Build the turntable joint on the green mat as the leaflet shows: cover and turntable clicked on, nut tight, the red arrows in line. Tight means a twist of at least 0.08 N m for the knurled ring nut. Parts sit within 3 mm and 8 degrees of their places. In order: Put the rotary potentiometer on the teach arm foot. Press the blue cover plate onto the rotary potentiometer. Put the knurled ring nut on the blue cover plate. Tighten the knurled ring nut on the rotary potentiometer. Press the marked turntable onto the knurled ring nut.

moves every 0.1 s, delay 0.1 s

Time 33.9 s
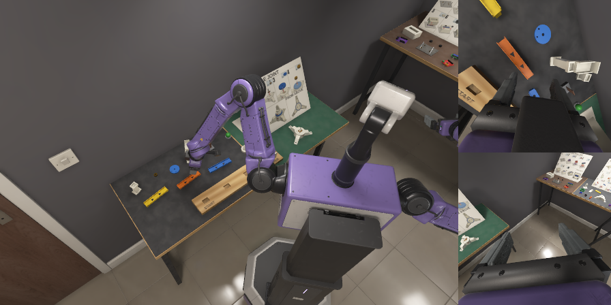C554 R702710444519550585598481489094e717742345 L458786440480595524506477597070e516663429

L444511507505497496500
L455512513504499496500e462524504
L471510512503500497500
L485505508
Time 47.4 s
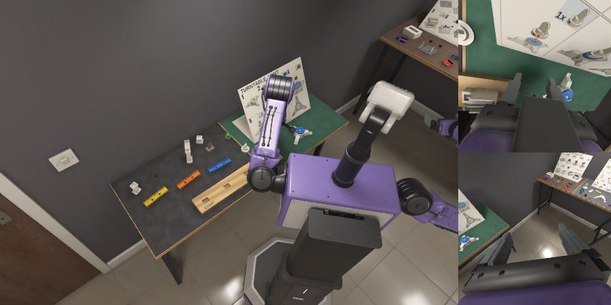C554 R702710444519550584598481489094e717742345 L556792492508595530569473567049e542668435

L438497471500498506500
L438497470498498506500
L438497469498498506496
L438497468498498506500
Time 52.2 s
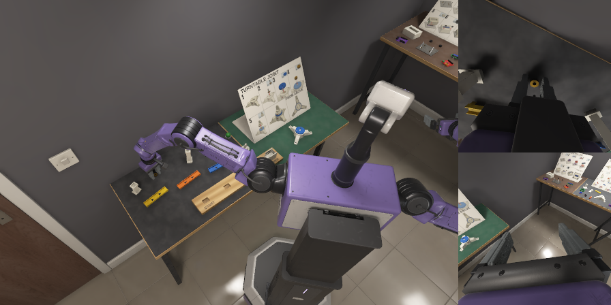C554 R702710444519550584597481489094e717742345 L412809442500600500564500577029e466696413

L500500500
hold
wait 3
Le503500507
Le507499514
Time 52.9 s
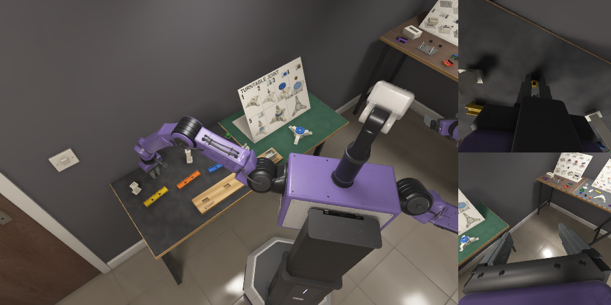C554 R702709444519550584597481489094e717742345 L412809442500600500564500577016e467696414

Le511500522
Le513502526
Le515504528
Le515507528
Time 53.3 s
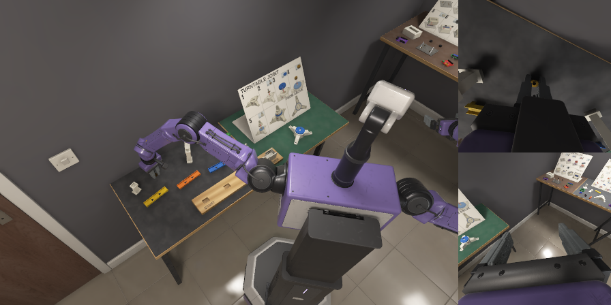C554 R702710444519550584597481489094e717742345 L412809441500600500564500577016e471697422

Le516509527
Le517511527
L500499500e517514527
Le518516526
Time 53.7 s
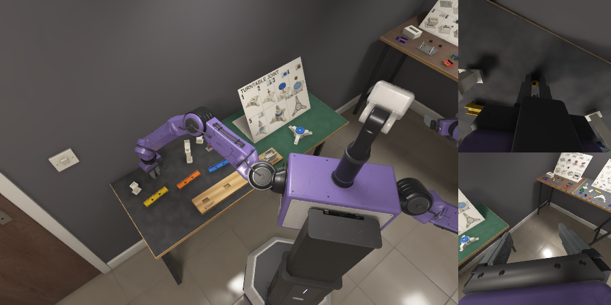C554 R702710444519550584597481489094e717742345 L412809441500600500564500577016e475699429

L501498500e518516524
L509488498502499503500
L520475495504498507500
L535466494505497509500
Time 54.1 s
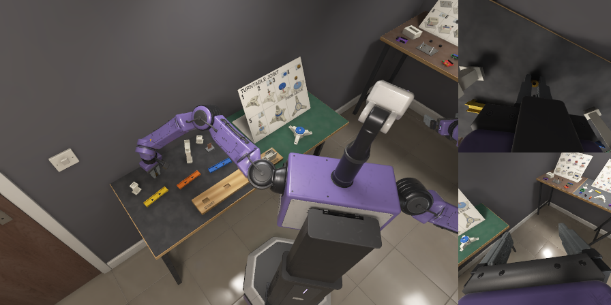C554 R701709445519550584597480489094e717742345 L414807441498600501563500577016e481703438

L547464495506497510500
L555472499506497510500e548448501
L559482504507497509500e545453495
L561493508508497508500e536458488
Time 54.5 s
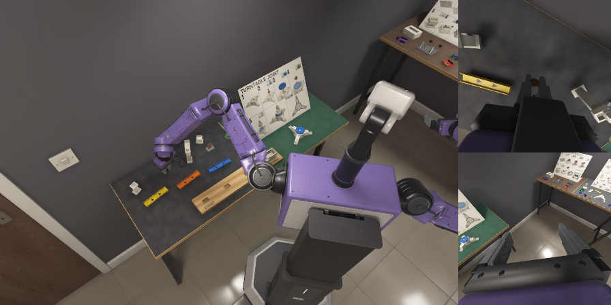C554 R702710444519550584597481489094e717742345 L430796441485598509560502580016e496685440

L563498511509497507500e524461479
L564500512508497504500e523468482
L565500513506497501500e527477489
L565500516505497497500e530484494
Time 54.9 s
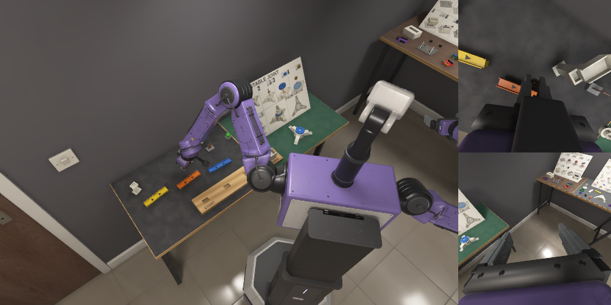C554 R701709444519550584597480489094e717742345 L452795445476596518557499582016e507671435

L565499519504497495500
L564498522504497493500
L563497524503497492500
L562496525502497491500
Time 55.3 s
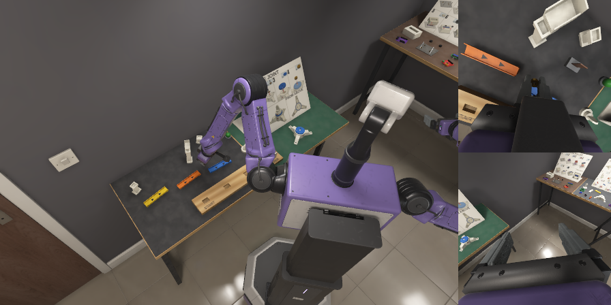C554 R702710445519550584597481489094e717742345 L475794451480596522553492584016e518665433

L562496527501497491500
L561496529502497492500
L561496531504496492500
L561496532506496493500
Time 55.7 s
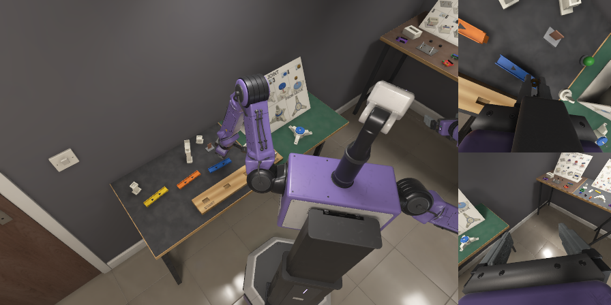C554 R701709444519550584597480489094e717742345 L496793461489597523549486586016e519660427

L561496533506497493500
L562497532505497492500
L561498531504497492500
L560499531503497492500
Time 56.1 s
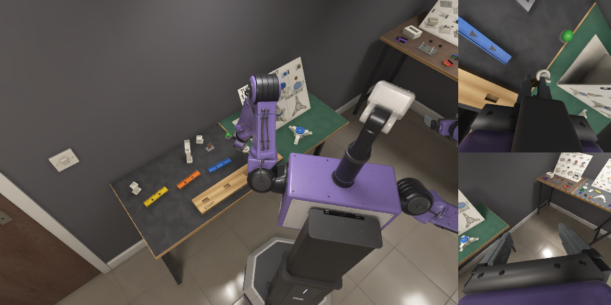C554 R702710444519550584598481489094e717742345 L518791472495596528543477587016e528660428

L561500531502497492500
L562500531502497492500
L562500530502497492500e510510513
L562499529502497492500e513511514
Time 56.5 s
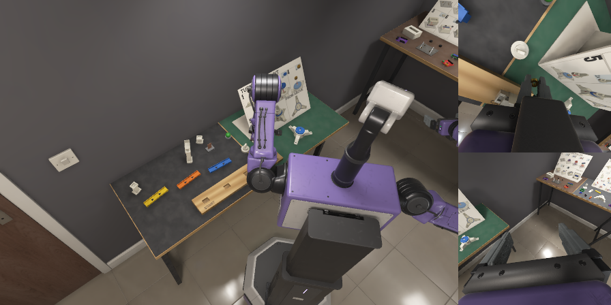C554 R702710444519550584597481489094e717742345 L539792483502595530538471588016e531662431

L562500528501497492500e512513515
L562500527497497494500e503518519
L561500526493497496500e496524524
L560499525489497499500
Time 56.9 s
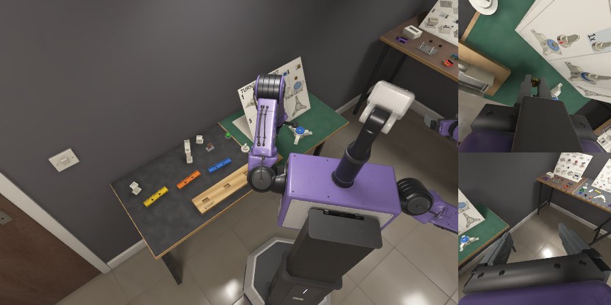C554 R702710444519550584597481489094e717742345 L560792492508595529532470590016e535667436

L559499524487497501500
L558498523485496503500
L556498521485496504500
L549502518486496504500e535541518
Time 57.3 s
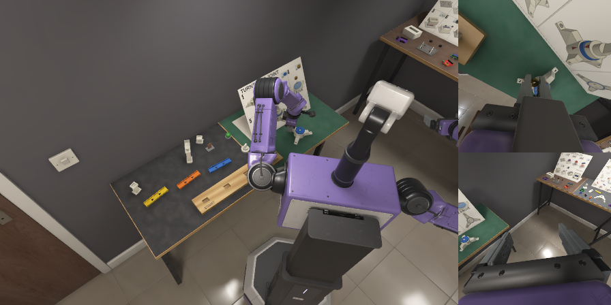C554 R701709444519550584597481489094e717742345 L581791501505599514528486595016e536679446

L539507514488497504500
L524509508492498503500
L511509504
L503506501
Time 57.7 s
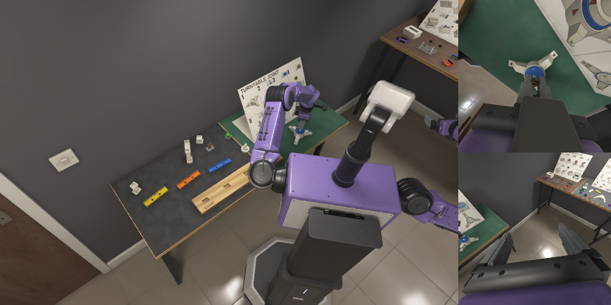C554 R702710444519550584598481489094e717742345 L594794506500600499525501597016e548694452

hold
hold
hold
hold
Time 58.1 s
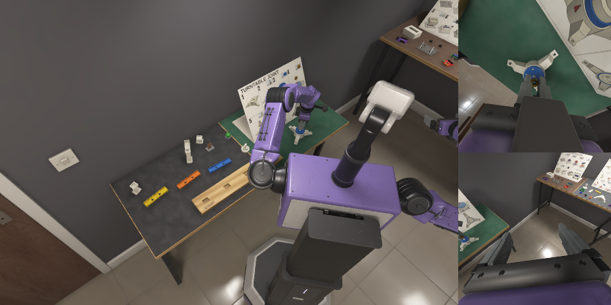C554 R702710444519550584597481489094e717742345 L594795506500600500525500597016e548695452

L499501500
L499502499
L499504499
L499505499
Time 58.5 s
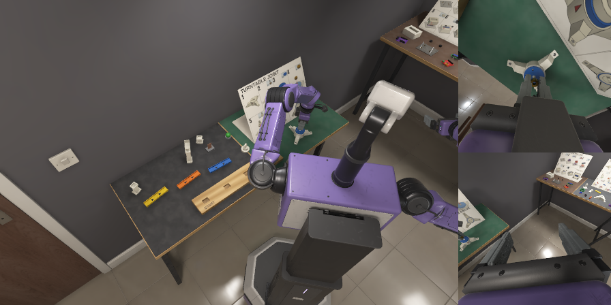C554 R702710444519550584597481489094e717742345 L594795505500600500525500597016e548695452

L500506500
L500506500
L500505500
L500505500
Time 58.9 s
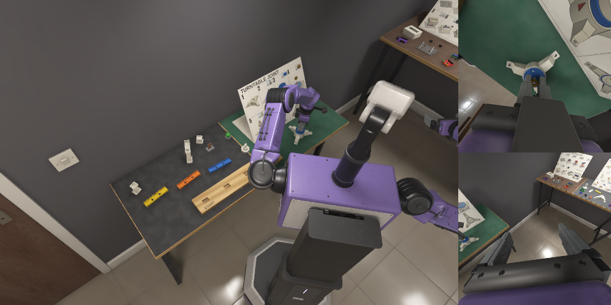C554 R702710444519550584597481489094e717742345 L594797505500600500525500597016e548696453

L500505500
L500506500
hold
hold
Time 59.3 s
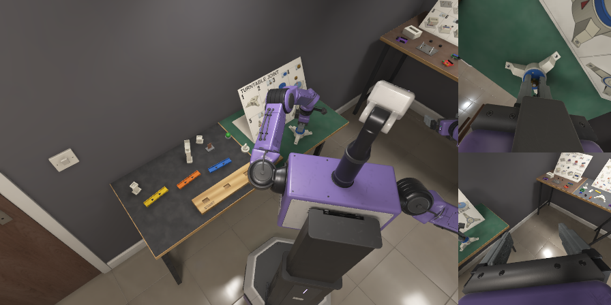C554 R702710444519550584597481489094e717742345 L594799505500600500525500597016e548697453

L500500500
hold
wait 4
L500500500500521500506
L500501500500542500500
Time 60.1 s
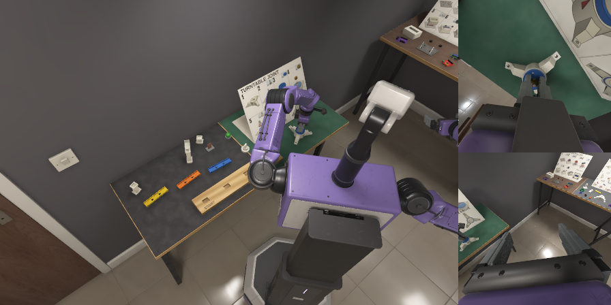C554 R702710444519550584597481489094e717742345 L594799505500600500526500596016e548697453

L500501500500556500500
L500501500500560500500e491504503
L500501499500561500500
L500501499500561500500
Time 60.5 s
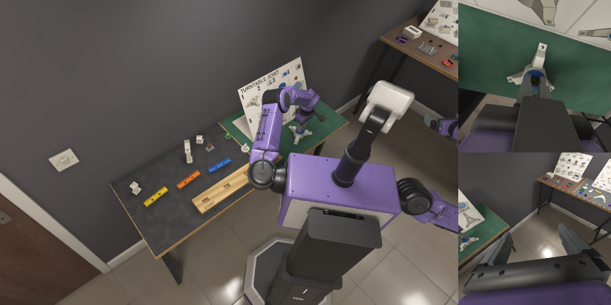C554 R702709444519550584597481489094e717742345 L594799506500600500580500560017e545699454

L500501499499561500500e493506503
L500501499499558500500
L500501499499541500500
L500501499500521500500
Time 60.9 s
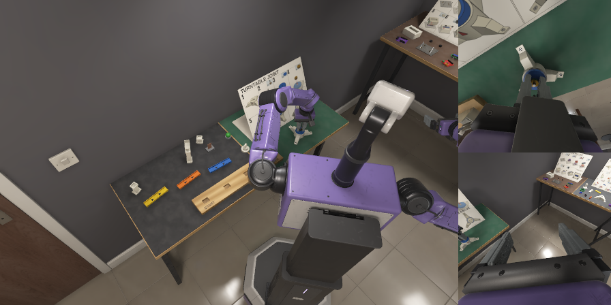C554 R702710444519550584597481489094e717742345 L594799506500600500600500492017e543700455

hold
hold
hold
L500501499500476500510
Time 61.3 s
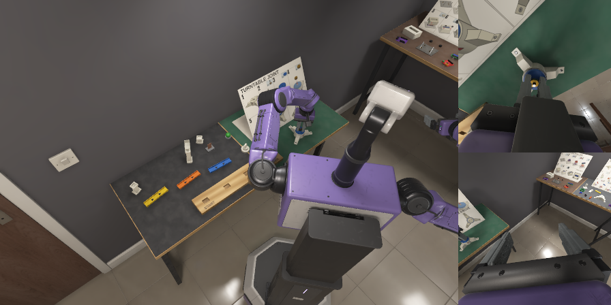C554 R702710444519550584597481489094e717742345 L594799506500600500598500481017e542701456

L500501499500453500508e508495497
L500499500500437500500
L500498500500433500500
L499498500500432500500
